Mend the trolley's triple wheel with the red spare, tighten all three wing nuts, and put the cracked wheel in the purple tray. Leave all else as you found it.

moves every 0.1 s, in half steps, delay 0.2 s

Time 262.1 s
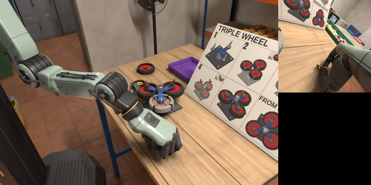C535 R505632359506600497588493453000t522542628i525565631m508554575r486551567e400582416

Rt500492500i499511499m500499507r500499506
Rt500496500i499507500m500500507r500499506
Rm500500507r500499506
Rt500502500m500499506r500499505
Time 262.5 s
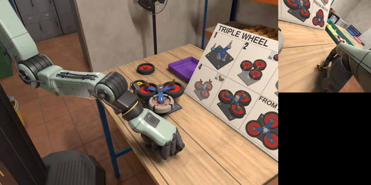C535 R505632359506600497588493453011t522534628i524576630m508553582r486550574e400582416

R500492500m500499505r500499504
R502480500t500501500
R501468498
R500458498500498500500
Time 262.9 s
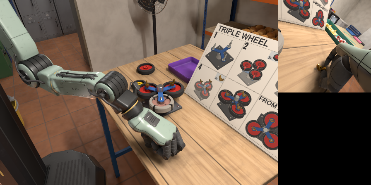C535 R505630359506600497588493453010t522536628i523577631m508552589r486548579e400582416

R498444500500496500500
R499426502500494500500
R497416513500490502500
R495414532502484501500
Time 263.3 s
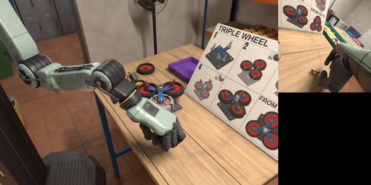C535 R505618359507600497589492455010t522536628i523577631m508552590r486548580e401582415

R493428559502476501500
R491450584500468502500
R488474599500466500500
R488492606502464500500
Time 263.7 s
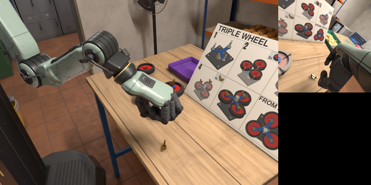C535 R503602371507600498595493471010t522536628i523577631m508552590r486548580e401582416

R490500605502464501500
R492498605502464501500
R492498607502464501500
R492498609502464501500
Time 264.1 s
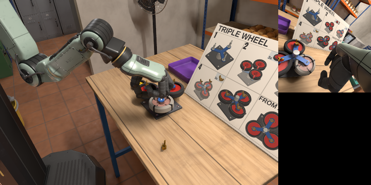C535 R500600394507600499600493497010t522536628i523577631m508552590r486548580e397584422

R493504600502466501500
R494510581502472500500
R495514559502476500500
R496512536502482501500
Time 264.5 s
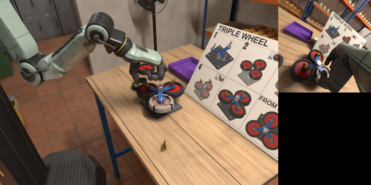C535 R498601415507600501597493521010t522536628i523577631m508552590r486548580e394586427

R498508517502490501500
R499504506502496500500
hold
hold
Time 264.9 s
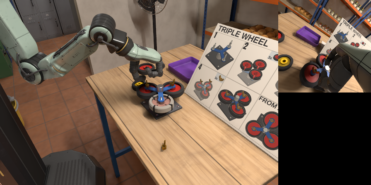C535 R498603420506600502595493530010t522536628i523577631m508552590r486548580e394586428

hold
R500516500t500496500i499504500
R500530500t500494501i499506500
R500534500
R500532498t500497500
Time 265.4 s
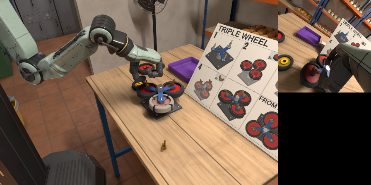C535 R498605420506600503595493530013t522533628i523579631m508552590r486548580e392586428

R498528499
R498520500
R500510500
hold
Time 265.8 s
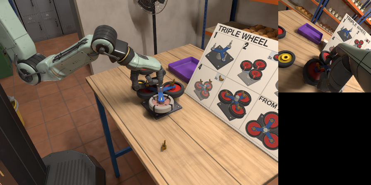C535 R498612420506600503595493530019t522529629i523583631m508552590r486548580e390587429

hold
Rt500502500i500498500
Rt500505500i500495500
Ri501495500
Ri501495500
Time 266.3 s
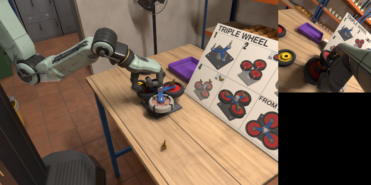C535 R498613420506600503595493530016t522531629i523581631m508552590r486548580e390587429

Rt500502500i501495500
Ri500495500
Rt500502500i500495500
Rt500503500i500495500
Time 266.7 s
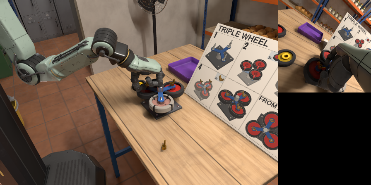C535 R498613420506600502595493530009t522535629i524574631m508552590r486548580e390587429

Rt500504500i501495500
Rt500504500i501495500
Rt500503500i501495500
Rt500504500i500495500
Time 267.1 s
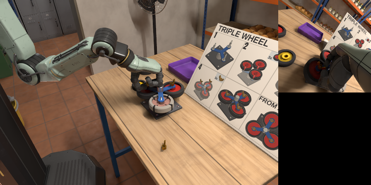C535 R498613420506600502595493530002t522539629i525568631m508552590r486548580e390587429

Rt500504500
Rt500505500
R500498500t500500499i500499499
R500490500t501502499i501496498m500500499r500500499
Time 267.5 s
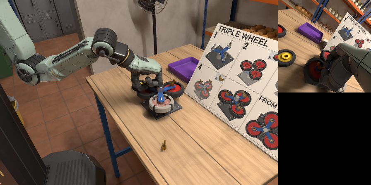C535 R498613420507600503595493530000t522543629i525564631m508552590r486548580e390587429

R500480500t501504497i501494496m500499496r500500496
R499476496500504500500t501505497
R498476490500510500500m500500496r500500496
R495480479500516500500t501505498i501495498m500500496r500500497
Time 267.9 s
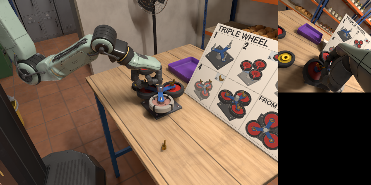C535 R498609419507600502596493529000t522544628i525562630m508552586r486548576e391587429

R490486467500522502500m500500496r500501497
R489490453500530502500m500500496r500501497
R488494441498534500500
R485494436498534500500m500500496r500501497
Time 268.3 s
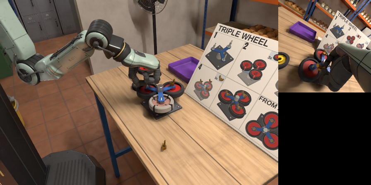C535 R496605412506600502599494512000t522544628i525562630m508552581r486549572e390587428

R480496433500534500500
R482502430500536500500m500501497r500501497
R484508430498536500500
R484522430498536500500
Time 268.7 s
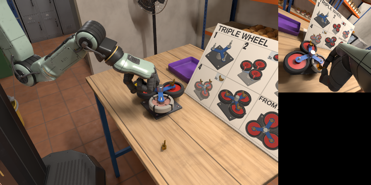C535 R492605397507600500599494485000t522544628i525562630m509552577r486550569e387587427

R485538434498534500500m500501499r500501499
R492558447498530500500
R495576460498524500500
R496578476498516500500
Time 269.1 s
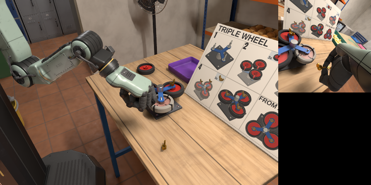C535 R490613383506600499591494460000t522544628i525562630m508554576r486552567e385588427

R498568490498508499500
R497550497
R498536499498502500500
R498528500
